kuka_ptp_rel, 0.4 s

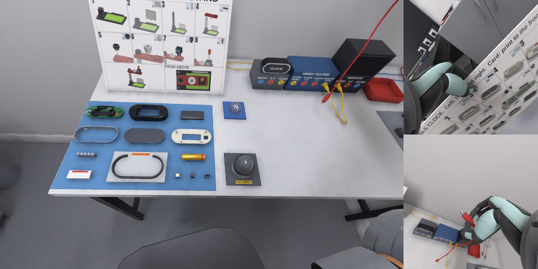R joints 114 86 -41 75 124 -141 93, 506 -453 1295, 15 6 -99, 86 -51 10, 2, tips 16 28 90, 16 47 92, 5 38 53. L joints -62 12 52 105 60 -49 48, -127 631 732, -1 -1 -100, -1 -100 1, 0, tips 13 -38 103, 17 -48 105, 4 -47 105. Torso joints 172. Base. Head -14 46. Camera 178 -20 1274, 51 -17 -85, -24 -97 5

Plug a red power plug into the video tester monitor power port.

R: GRIP(0.0)
